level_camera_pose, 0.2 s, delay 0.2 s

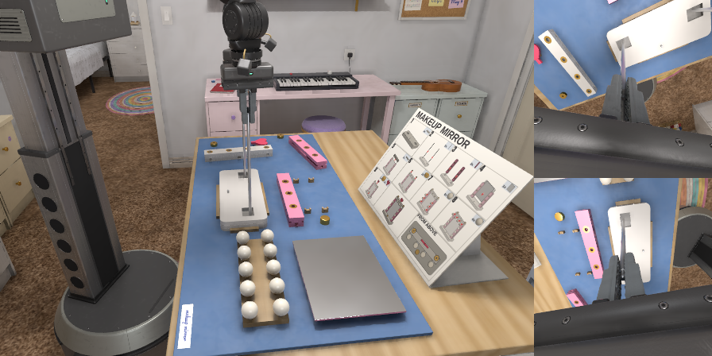R -43 282 807, 0 100 0, -97 0 -23, 7. L -69 279 1016, 0 100 0, -48 0 -87, 7. Base. Camera 1386, 0 48 88, 100 0 0
R489571452500600500403500477007 L483570504500600500452500413007 B500500500

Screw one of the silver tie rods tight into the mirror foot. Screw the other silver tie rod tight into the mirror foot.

R489570452501600500405501469030 L483570504500600500451500413030
